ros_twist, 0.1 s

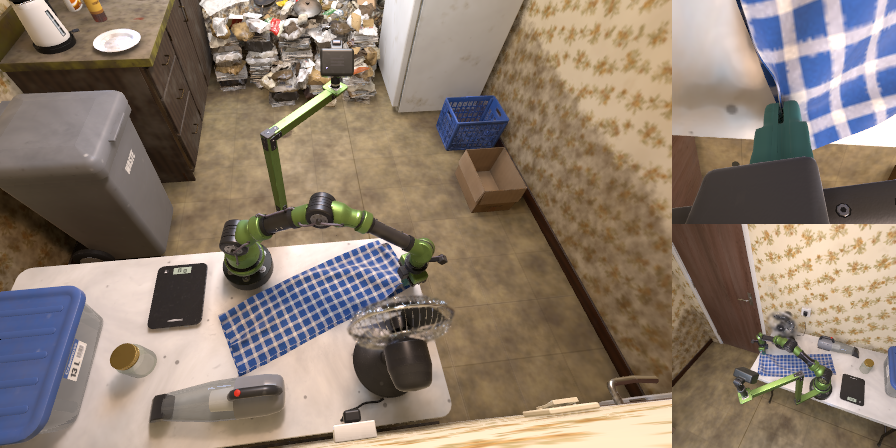R 471 288 798, 0 0 -100, -87 50 0, 2. Camera 534 -223 1819, -32 44 -84, 78 62 3

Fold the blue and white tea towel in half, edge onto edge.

twist: {linear: {x: 0.011, y: 0.010, z: -0.057}, angular: {x: 0.00, y: 0.00, z: 0.00}}
gripper: {position: 0.002}
